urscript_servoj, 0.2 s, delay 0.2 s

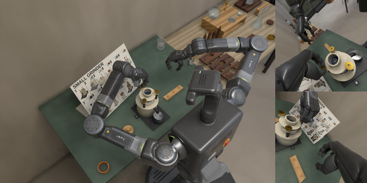R joints 128 72 -107 130 -91 62 -149, 407 -219 1002, 0 0 -100, 87 50 0, 26, tips 15 26 124, 24 67 125, 6 67 125, -10 40 66, -22 39 60. L joints 95 28 -74 95 110 -74 -31, 440 1 996, 0 1 -100, 14 99 1, 9, tips 19 -35 124, 23 -58 124, 6 -60 125, -10 -40 60, -21 -40 54. Torso joints 230. Base. Camera -160 529 2078, 44 -37 -82, -65 -76 -1
servoj([2.2405, 1.2486, -1.8628, 2.2622, -1.5939, 1.0804, -2.5964]) # right
rq_move(187) # right
set_thumb([0.015, 0.026, 0.124]) # right
set_index([0.024, 0.067, 0.125]) # right
set_middle([0.006, 0.067, 0.125]) # right
set_ring([-0.010, 0.040, 0.066]) # right
set_little([-0.022, 0.039, 0.060]) # right
servoj([1.6658, 0.4883, -1.2940, 1.6530, 1.9173, -1.2978, -0.5495]) # left
rq_move(232) # left
set_thumb([0.019, -0.035, 0.124]) # left
set_index([0.023, -0.058, 0.124]) # left
set_middle([0.006, -0.060, 0.125]) # left
set_ring([-0.010, -0.040, 0.060]) # left
set_little([-0.021, -0.040, 0.054]) # left
set_torso([0.230])
set_base([0.000, 0.000, 0.0000])

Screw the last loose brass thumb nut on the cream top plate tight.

servoj([2.2429, 1.2496, -1.8612, 2.2638, -1.5917, 1.0826, -2.5960]) # right
set_little([-0.021, 0.040, 0.059]) # right
servoj([1.6876, 0.5280, -1.3082, 1.7400, 1.8197, -1.2214, -0.3109]) # left
set_thumb([0.015, -0.035, 0.124]) # left
set_index([0.024, -0.060, 0.125]) # left
set_ring([-0.010, -0.041, 0.061]) # left
set_little([-0.021, -0.040, 0.055]) # left
set_base([0.000, 0.000, 0.0002])
